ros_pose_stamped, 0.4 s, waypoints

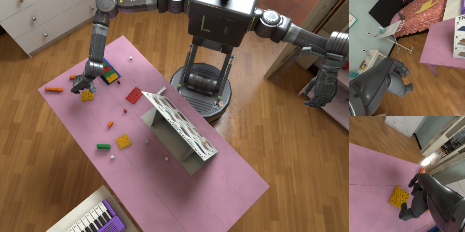R 517 -587 43, 0 0 -100, 45 -89 0, 33, tips 16 14 109, 16 80 110, 6 44 74, -10 40 66, -22 39 59. L 390 428 408, 0 0 -100, -97 -25 0, 26, tips 15 -26 124, 21 -67 126, 4 -67 125, -12 -68 122, -28 -70 109. Base. Camera 942 41 1223, -36 -9 -93, -31 95 3
right_pose: {position: {x: 0.5173, y: -0.5869, z: 0.0425}, orientation: {x: 0.972, y: 0.234, z: 0.001, w: 0.000}}
right_gripper: {position: 0.0328}
right_thumb: {thumb_x: 0.0155, thumb_y: 0.0139, thumb_z: 0.1086}
right_index: {index_x: 0.0155, index_y: 0.0798, index_z: 0.1100}
right_middle: {middle_x: 0.0063, middle_y: 0.0435, middle_z: 0.0741}
right_ring: {ring_x: -0.0096, ring_y: 0.0404, ring_z: 0.0659}
right_little: {little_x: -0.0215, little_y: 0.0392, little_z: 0.0592}
left_pose: {position: {x: 0.3903, y: 0.4279, z: 0.4084}, orientation: {x: 0.790, y: -0.613, z: 0.001, w: 0.002}}
left_gripper: {position: 0.0259}
left_thumb: {thumb_x: 0.0151, thumb_y: -0.0263, thumb_z: 0.1244}
left_index: {index_x: 0.0209, index_y: -0.0670, index_z: 0.1256}
left_middle: {middle_x: 0.0041, middle_y: -0.0673, middle_z: 0.1249}
left_ring: {ring_x: -0.0124, ring_y: -0.0683, ring_z: 0.1216}
left_little: {little_x: -0.0276, little_y: -0.0702, little_z: 0.1091}
base: {forward: 0.0000, left: 0.0000, turn_left: 0.000}

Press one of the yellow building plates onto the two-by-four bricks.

right_pose: {position: {x: 0.5140, y: -0.5858, z: 0.0255}, orientation: {x: 0.972, y: 0.234, z: 0.001, w: 0.000}}
right_gripper: {position: 0.0330}
right_thumb: {thumb_x: 0.0154, thumb_y: 0.0137, thumb_z: 0.1086}
right_index: {index_x: 0.0152, index_y: 0.0797, index_z: 0.1100}
right_middle: {middle_x: 0.0063, middle_y: 0.0436, middle_z: 0.0745}
right_ring: {ring_x: -0.0098, ring_y: 0.0399, ring_z: 0.0654}
right_little: {little_x: -0.0211, little_y: 0.0388, little_z: 0.0584}
left_pose: {position: {x: 0.3903, y: 0.4278, z: 0.4085}, orientation: {x: 0.790, y: -0.613, z: 0.001, w: 0.002}}
left_thumb: {thumb_x: 0.0151, thumb_y: -0.0264, thumb_z: 0.1244}
left_index: {index_x: 0.0209, index_y: -0.0671, index_z: 0.1256}
left_middle: {middle_x: 0.0041, middle_y: -0.0668, middle_z: 0.1254}
left_ring: {ring_x: -0.0125, ring_y: -0.0690, ring_z: 0.1217}
left_little: {little_x: -0.0275, little_y: -0.0700, little_z: 0.1091}
base: {forward: 0.0001, left: -0.0001, turn_left: 0.000}
